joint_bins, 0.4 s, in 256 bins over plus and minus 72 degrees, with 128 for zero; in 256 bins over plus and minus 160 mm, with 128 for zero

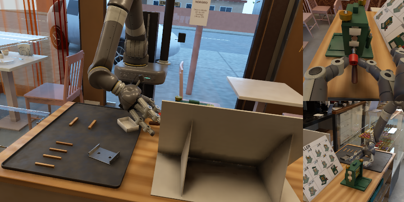R joints -3 36 -10 121 51 85 -90, 509 193 73, 0 88 -48, 100 0 -1, 16, tips 0 -21 175, 30 95 176, 0 18 177, -30 95 176. Torso joints 755. Base. Camera 1291 245 464, -91 -10 -39, -14 99 9

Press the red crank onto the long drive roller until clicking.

128 131 129 127 129 128 125 2 128 128 128 128 128 128 128 128 128 128 128 128 128 128 128 128
